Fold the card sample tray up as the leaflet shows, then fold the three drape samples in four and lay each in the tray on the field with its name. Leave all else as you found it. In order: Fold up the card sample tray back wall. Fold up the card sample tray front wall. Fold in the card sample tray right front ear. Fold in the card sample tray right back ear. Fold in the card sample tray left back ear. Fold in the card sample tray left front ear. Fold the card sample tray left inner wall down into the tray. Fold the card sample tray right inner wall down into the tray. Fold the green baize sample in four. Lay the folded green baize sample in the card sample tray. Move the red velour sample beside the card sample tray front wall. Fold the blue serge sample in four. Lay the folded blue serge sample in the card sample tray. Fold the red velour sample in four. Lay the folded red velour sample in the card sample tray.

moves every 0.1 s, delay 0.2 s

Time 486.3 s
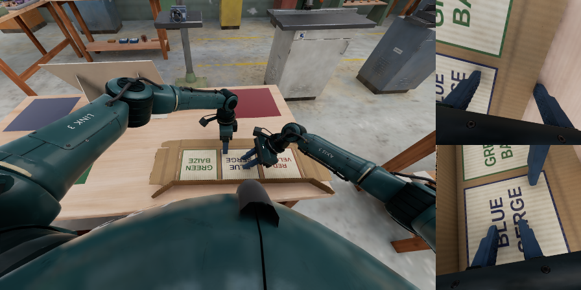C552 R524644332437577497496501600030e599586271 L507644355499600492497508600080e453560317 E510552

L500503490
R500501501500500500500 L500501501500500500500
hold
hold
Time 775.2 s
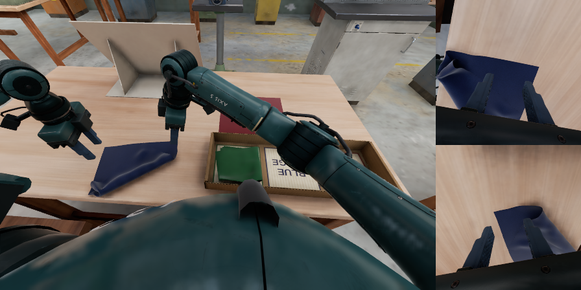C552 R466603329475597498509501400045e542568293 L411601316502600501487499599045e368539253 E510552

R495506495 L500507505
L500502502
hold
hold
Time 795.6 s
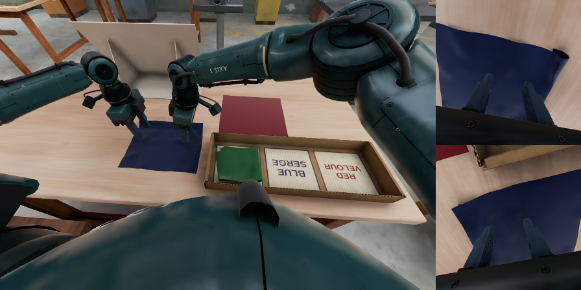C552 R474609336486599502491500400043e540527297 L439607339513599500509499600044e381554284 E510552

R501509501 L499509501
R500504500 L500504500
hold
L500500500
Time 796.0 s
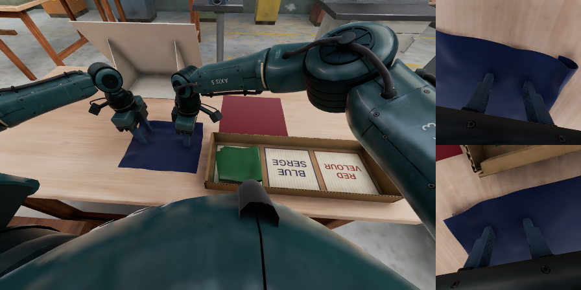C552 R474615336486599502490500401043e540532297 L439613339514599499509500600044e381554284 E510552

hold
R500501500 L500501500
R500502500 L500502500
R499503500 L500504500
R499504500 L500504500
L501505500
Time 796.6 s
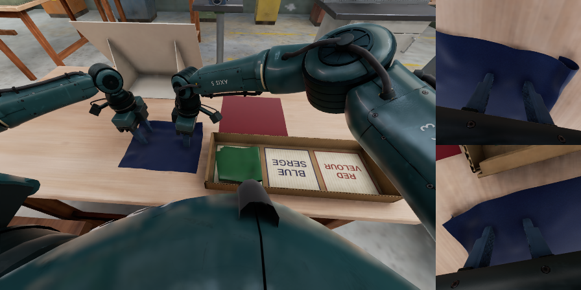C552 R474615336486599502490500401043e540533297 L439614339514599499509500600044e381554284 E510552

hold
L500504500
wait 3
R500503500 L500503500
hold
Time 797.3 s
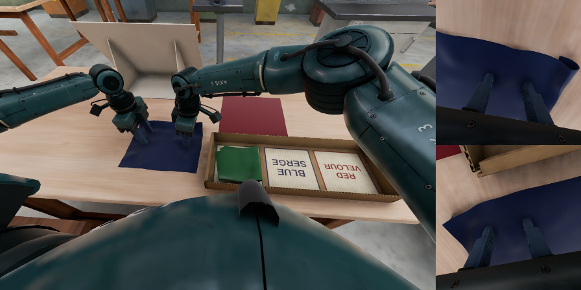C552 R474615336486599502490500401043e540533298 L439614339514599500509499600044e381554284 E510552

hold
L500504500500501500500
hold
L500503500500500500500
R500504500
L500504500
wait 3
R500503500500500500497 L500504500500500500497
hold
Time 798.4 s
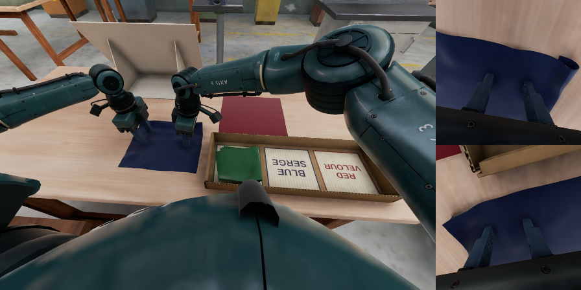C552 R474615336486599502490500401043e540533298 L439614339513599500509499600044e381555284 E510552

R500504500500500500497 L500503500500500500497
hold
R500504500499500499497 L500504500500500500497
hold
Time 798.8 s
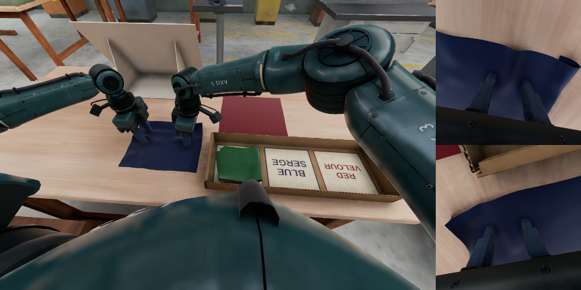C552 R474615336486599502490501401039e540533298 L439614339513599500509498600038e381555284 E510552

R500503500500500500497 L500504500500500500497
hold
R500504500500499500497 L500503500499500500497
hold
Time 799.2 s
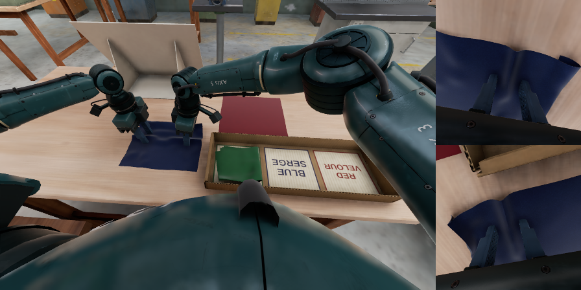C552 R474615336486599502490500401033e540533298 L439614339513599500509498600033e381555284 E510552

R500504500499500500497 L500504500500500499497
hold
R500503500500500500497 L500504500500501500497
hold
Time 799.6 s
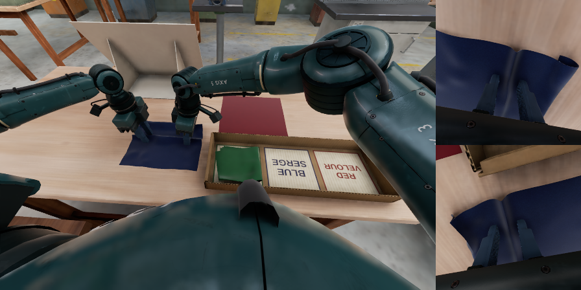C552 R474615336486599501490500401028e540533298 L439614339514599500509498600028e381555284 E510552

R500504500
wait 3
R500504499500500500504 L500503500500500500504
hold
L499504500500500500497
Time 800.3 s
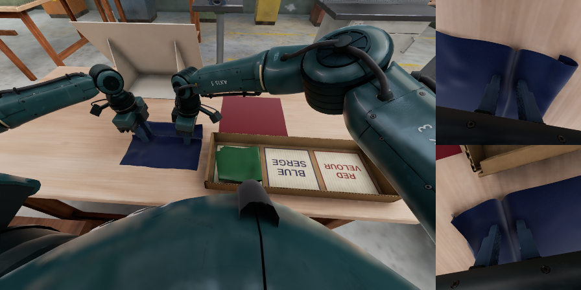C552 R474615337486599502490500401025e540533298 L439614339514599500510498600025e381555284 E510552

R500503500499500500497
hold
hold
hold
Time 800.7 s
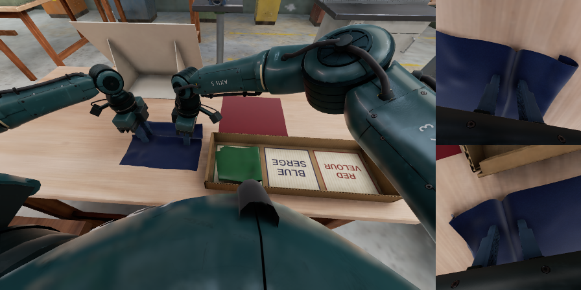C552 R474615336486599502490500401026e540533298 L439614339514599500510498600026e381555284 E510552

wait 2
R500504500500499499497 L500504500499500500497
hold
R500503499500500500497
L499504500500500500497
